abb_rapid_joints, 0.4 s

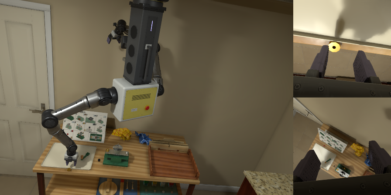R joints 142 14 -85 78 -75 99 58, 450 -10 997, 58 5 -81, 14 -99 4, 94. L joints 29 67 -112 100 16 -31 -127, 134 425 69, 0 0 -100, -52 -85 1, 50. Torso joints 774. Base. Camera -1129 753 1315, 72 -55 -42, -54 -82 16
T_ROB_R: MoveAbsJ [142.1,14.0,-85.1,77.7,-74.7,99.5,58.4], vmax, fine, tool0;
T_ROB_R: g_MoveTo 94.0;
T_ROB_L: MoveAbsJ [28.9,67.2,-112.1,100.4,16.5,-31.2,-127.0], vmax, fine, tool0;
T_ROB_L: g_MoveTo 49.8;
Set_torso [773.7];
Set_base [0.0,0.0,0.0];

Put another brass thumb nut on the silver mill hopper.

T_ROB_L: MoveAbsJ [28.8,67.2,-112.5,96.9,17.3,-27.9,-127.7], vmax, fine, tool0;
